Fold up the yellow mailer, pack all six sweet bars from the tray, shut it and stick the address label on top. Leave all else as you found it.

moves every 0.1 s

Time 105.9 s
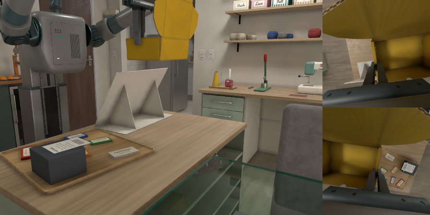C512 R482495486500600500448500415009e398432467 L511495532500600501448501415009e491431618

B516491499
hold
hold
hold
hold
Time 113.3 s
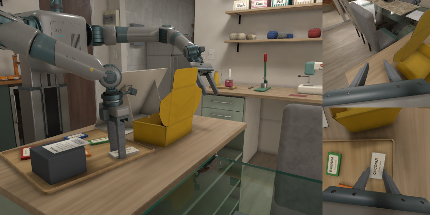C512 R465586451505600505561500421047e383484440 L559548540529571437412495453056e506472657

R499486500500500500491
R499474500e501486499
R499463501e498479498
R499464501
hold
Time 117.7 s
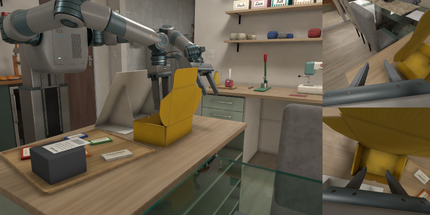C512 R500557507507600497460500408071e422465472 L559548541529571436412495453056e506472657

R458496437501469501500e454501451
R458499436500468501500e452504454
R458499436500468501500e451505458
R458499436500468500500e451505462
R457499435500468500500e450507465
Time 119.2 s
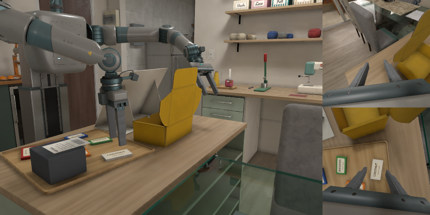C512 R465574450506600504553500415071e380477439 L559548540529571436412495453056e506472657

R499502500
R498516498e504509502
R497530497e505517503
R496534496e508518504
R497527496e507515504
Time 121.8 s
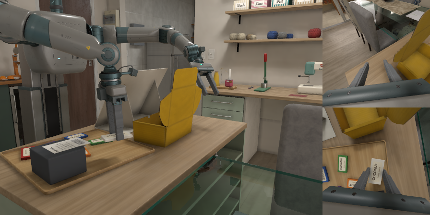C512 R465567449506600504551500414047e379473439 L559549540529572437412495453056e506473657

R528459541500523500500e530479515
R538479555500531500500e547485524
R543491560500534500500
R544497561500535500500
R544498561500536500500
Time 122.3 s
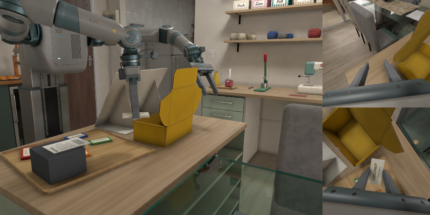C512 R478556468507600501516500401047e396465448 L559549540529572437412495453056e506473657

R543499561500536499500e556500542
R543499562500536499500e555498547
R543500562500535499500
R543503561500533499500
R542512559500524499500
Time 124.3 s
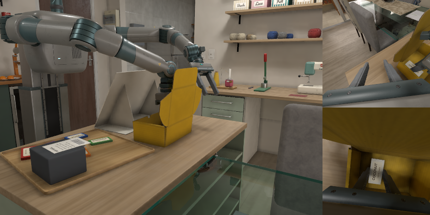C512 R510586513506600496447500415047e432486487 L559548541529571436412495453056e506472657

hold
R498500500
hold
R499500500500500500514
R499500500499500500513
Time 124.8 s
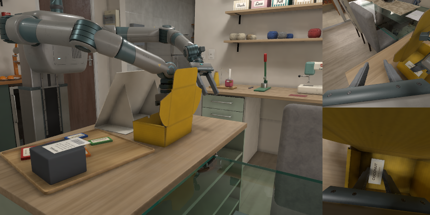C512 R510587513506600497447500415047e432486487 L559548540529571436412495453056e506472657

hold
R498499499
R498495499
R498472499
R498445499e497466492
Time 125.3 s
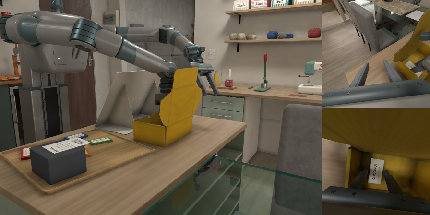C512 R509585513505600496447499415060e432485487 L559549540529571436412495453056e506472657

R495425497e492453486
R487424492e487452481
R470442479e475460467
R454463465e463469454
R440483455501501501500e453481445
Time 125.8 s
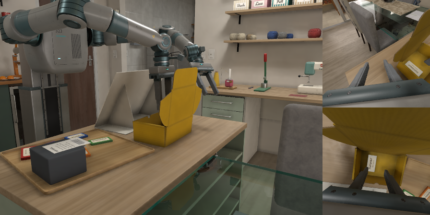C512 R502558507507600495447500415060e423465474 L559548541529571436412495453056e506473657

R435494451e448487445
R433499451e446491449
R433500452e443492453
R431500455
R429500458
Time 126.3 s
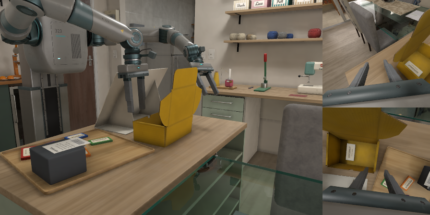C512 R477556488507600496446500416060e399459451 L559548540529571436412495453056e506473658

R425500465500501501500
R422500472e433498468
R420500481e432497473
R419500487e431499477
R418500492e430503481
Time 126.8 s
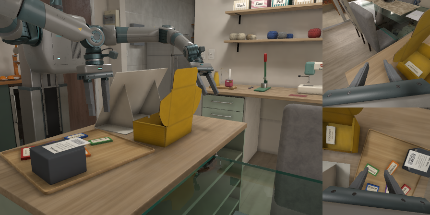C512 R445556474507600496446500416060e368457436 L558548540529571436412495453056e506473657

R418501493e428507485
R419508494e426513488
R424518495e427529491
R444539496
R466554498
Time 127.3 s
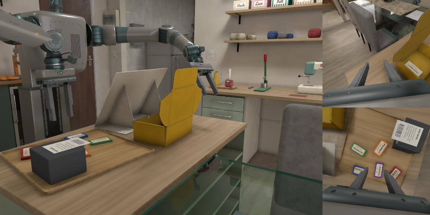C512 R409562470507600496446500416060e336466431 L558548540529571436412495453056e506473657

R486546499
R495525501
hold
hold
hold
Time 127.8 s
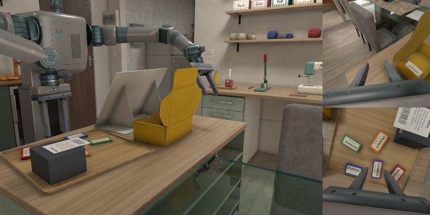C512 R405574470506600496446500416060e336472430 L559548540529572437412495453056e506473657

hold
R500499500
R501499500
hold
hold
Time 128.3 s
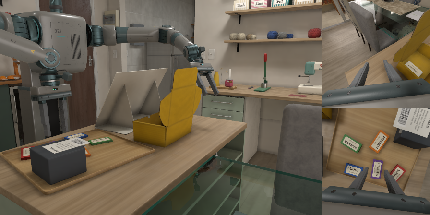C512 R405574470506600496446500416060e336472430 L558548540529572437412495453056e506473657

hold
R498515500500500500509e501514499
R496530500
R494536500
R496529499
R497517500
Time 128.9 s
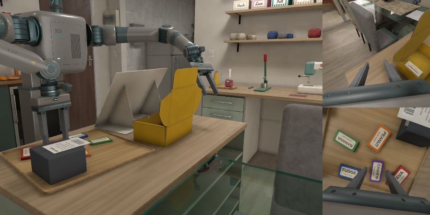C512 R404584469505600496446500416069e337479430 L559548540529572437412495453056e506473657

hold
R499501501
hold
hold
R499499500500500500465
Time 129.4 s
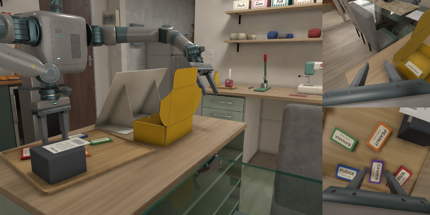C512 R404586469505600496446500416068e337480430 L558548540529572437412495453056e506473657

hold
hold
hold
R500494501
R500486501
R500474501
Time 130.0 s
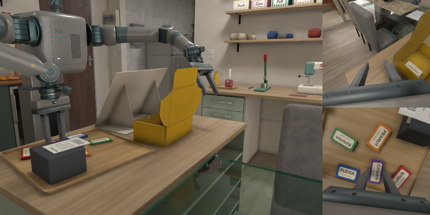C512 R404585469505600496446500416045e336480430 L559548540529572437412495453056e506473657

R499464501
R499466501
R499478501
hold
hold
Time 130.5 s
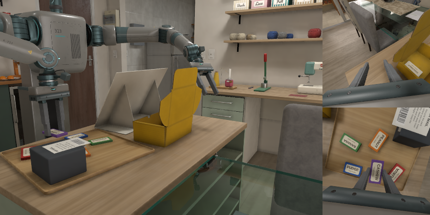C512 R404574469505600496446500416045e333475430 L558548540529571437412495453056e506473657

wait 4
R499499501
hold
hold
R503472502
R510449503e501476500
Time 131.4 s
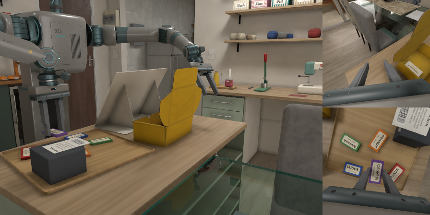C512 R404574469505600496446500416045e333475430 L558548540529572437412495453056e506473657

R531444507e525470500
R552461512500500500500e556474502
R570481515e578482505
R578492515e583490510
R579497516e583495516
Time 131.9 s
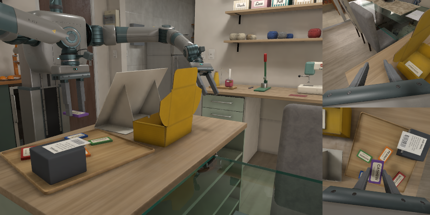C512 R426556474505600496445500416045e355464432 L559549540529572437412495453056e506473657

R578499517e577498519
R577499520
R577499521500499499500
R577499524
R577500525e569506537
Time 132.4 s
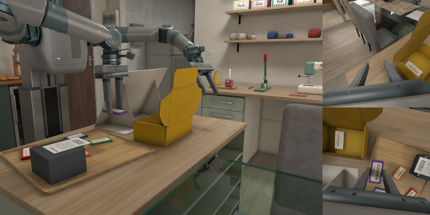C512 R460556483504600497446499416045e387464443 L559548540529572437412495453056e506472657

R576501527e566508541
R575503527e565511546
R573512525499499498500e560519548
R567520522
R545519513
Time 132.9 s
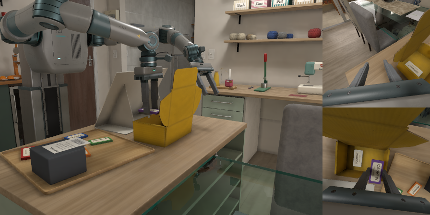C512 R493560495504600497447499415045e415470463 L559548541529571436412495453056e506472657

R522510505
hold
hold
hold
hold
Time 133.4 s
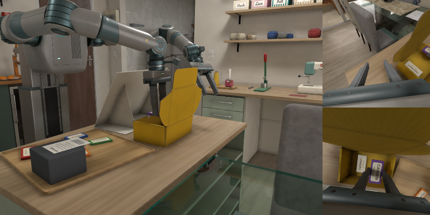C512 R499562497506600496447500415045e419472467 L558548540529571436412495453056e506472657

R499500500
hold
R498500499
hold
hold
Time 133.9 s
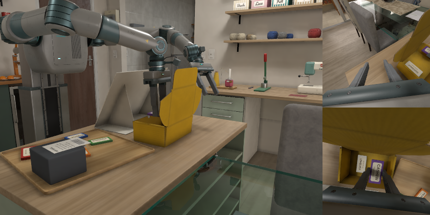C512 R499563497506600496447500415045e419473467 L559548541529571436412495453056e506473658

hold
R499518500
R499537500
R498553499e505535507
R499553499e506535509
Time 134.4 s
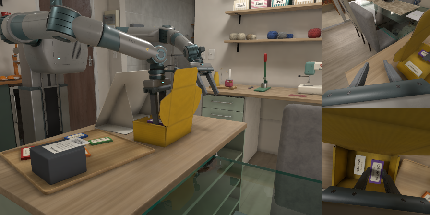C512 R499573496505600496447499415045e420480468 L559548541529571436412495453056e506472657

R499544500e505528509
R499532500
R499517499
R498508500
hold
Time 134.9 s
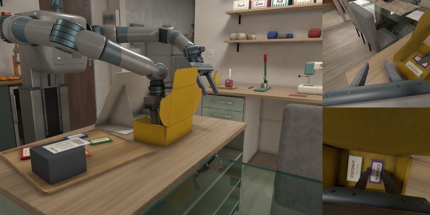C512 R499587496506600496447500415045e421487471 L559548541529571436412495453056e506472657

hold
R499501500500500500514
R499501500500500500513
hold
R499500500
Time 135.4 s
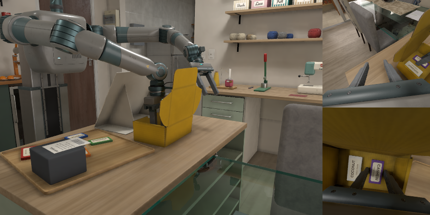C512 R499587496505600496447500415058e421488471 L559548540529571436412495453056e506472657

R498495499
R498471499
R498444499e497467493
R493423496500502499500e491454487 Le501501495
R483423492500503500500e484454482
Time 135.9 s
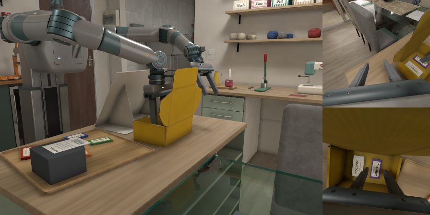C512 R499576496506600496447500415058e419478468 L559548540529571436412495453056e506472657

R464443480500507500500e469463470
R446465468500510501500e455475460
R432486459501513501500e444485454
R427495457501514501500e439491455 Le500506497
R426499457501515501500e436494459
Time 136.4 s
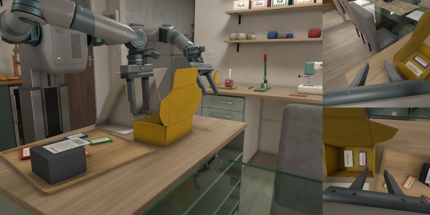C512 R477556482506600495435500424058e399465450 L559548540529571436412495453056e506472657

R425500458500515501500e433496463
R425500457500515501500e430498467
R425501457500514501500e428502471
R426507457501514501500e428505476
R431516460501513501500
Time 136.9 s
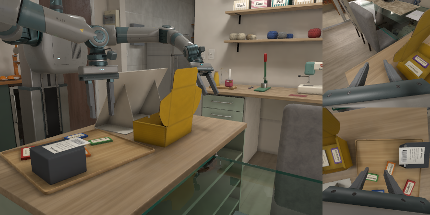C512 R446557463505600494420500440058e367464435 L559548540529571436412495453056e506473658

R449538471500510501500
R469555483500506501500
R486547494
R495525498
hold
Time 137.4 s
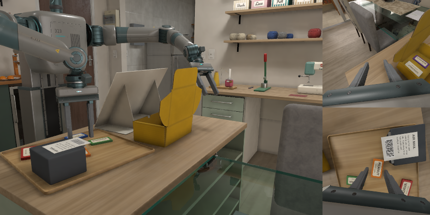C512 R432574455503600495415500448058e356474432 L559549540529572437412495453056e506473657

hold
hold
hold
hold
R500499501
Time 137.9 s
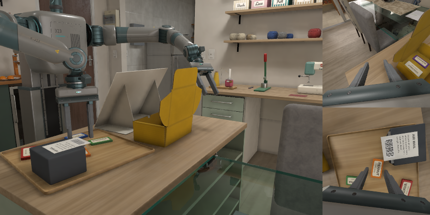C512 R432574455503600494415500448058e356474432 L559548540529572437412495453056e506473657

hold
hold
R498515500500500500514e507504501
R497530499
R496536499
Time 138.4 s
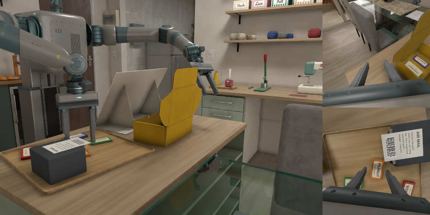C512 R432580455503600494415500448072e357475432 L559548540529571437412495453056e506473657

R497529499
R498516499
R498507500
hold
hold
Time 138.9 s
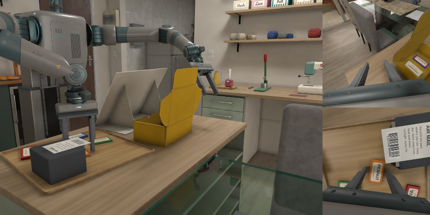C512 R431586454503600494415500448072e358479432 L558548540529571437412495453056e506473657

hold
R500499500500500500466
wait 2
R499499501
R499497501
R499490501
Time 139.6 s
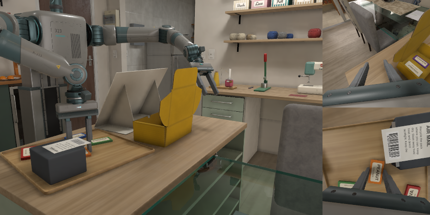C512 R431586454503600494415500448049e358479432 L559548540529572437412495453056e506473657

R500480502
R501469508
R501463514
R501471512
R500484507
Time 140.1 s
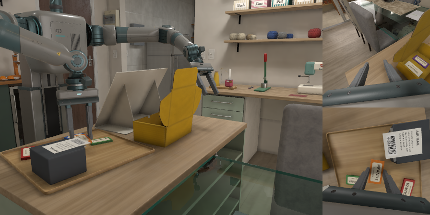C512 R432575457504600494415500448049e356474432 L558548540529571436412495453056e506473657

R500495503500500500500
hold
hold
R502473502e501485501
R507450506500497500500e503474502
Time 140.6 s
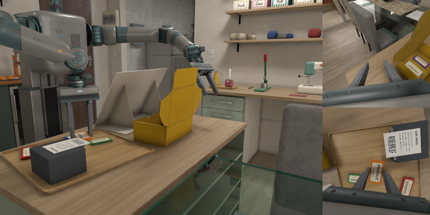C512 R432574458503600494415500448049e356473432 L559548540529572437412495453056e506473657

R524445517500491500500e521472506
R541460530500484501500e546480512
R556480540500480501500e565489518
R563491544500480500500e571496523
R564498545500482499500e570499527
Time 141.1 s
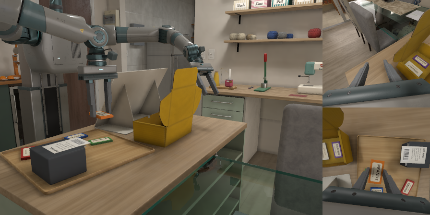C512 R450556471504600495428499431049e374464437 L559549540529572437412495453056e506473657

R563498545500484499500
R563498545500488499500
R563498545500491499500
R564499545500494499500e563509543
R563500544500495499500e560507547
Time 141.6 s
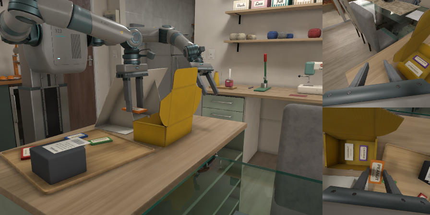C512 R478556491504600496441499419049e403466453 L559548540529571437412495453056e506473657

R563500544500495498500
R563503544500495498500
R561512542
R556520538
R537518526
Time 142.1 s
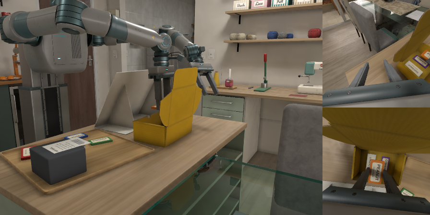C512 R505560510505600497447500415049e426473477 L559548541529571436412495453056e506473657

R518510512
hold
R498499498
hold
hold
